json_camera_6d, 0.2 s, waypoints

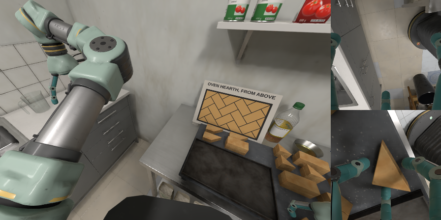R 477 392 396, 0 78 62, -100 2 -2, 58, tips 0 -37 147, 32 19 147, -32 19 147. L -364 -74 494, 0 78 62, 99 9 -11, 142, tips 0 82 147, 71 -41 147, -71 -41 147. Base. Camera 630, 0 -78 -63
{"right": {"position": [0.477, 0.392, 0.396], "rotation": [0.022, 0.625, -0.781, -1.000, 0.015, -0.016], "gripper": 0.058, "thumb": [0.000, -0.037, 0.147], "index": [0.032, 0.019, 0.147], "middle": [-0.032, 0.019, 0.147]}, "left": {"position": [-0.364, -0.074, 0.494], "rotation": [0.144, -0.619, 0.772, 0.990, 0.089, -0.113], "gripper": 0.142, "thumb": [0.000, 0.082, 0.147], "index": [0.071, -0.041, 0.147], "middle": [-0.071, -0.041, 0.147]}, "base": [0.000, 0.000, 0.000]}

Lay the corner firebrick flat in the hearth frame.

{"right": {"position": [0.477, 0.395, 0.399], "rotation": [0.022, 0.626, -0.780, -1.000, 0.016, -0.016], "gripper": 0.058, "thumb": [0.000, -0.037, 0.147], "index": [0.032, 0.019, 0.147], "middle": [-0.032, 0.019, 0.147]}, "left": {"position": [-0.364, -0.074, 0.494], "rotation": [0.144, -0.619, 0.772, 0.990, 0.088, -0.114], "gripper": 0.142, "thumb": [0.000, 0.082, 0.147], "index": [0.071, -0.041, 0.147], "middle": [-0.071, -0.041, 0.147]}, "base": [0.000, 0.000, 0.000]}
